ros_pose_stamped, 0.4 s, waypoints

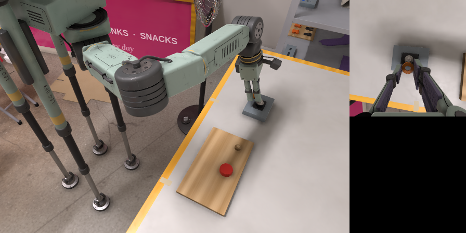R 704 222 71, 27 15 -95, 9 -99 -13, 28. Base. Camera 782 -467 664, -33 58 -74, 87 49 -1
pose: {position: {x: 0.7044, y: 0.2218, z: 0.0709}, orientation: {x: -0.987, y: -0.037, z: -0.141, w: 0.072}}
gripper: {position: 0.0277}
base: {forward: 0.0000, left: 0.0000, turn_left: 0.000}

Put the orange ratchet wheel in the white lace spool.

pose: {position: {x: 0.7137, y: 0.2222, z: 0.0682}, orientation: {x: -0.987, y: -0.031, z: -0.140, w: 0.071}}
gripper: {position: 0.0202}
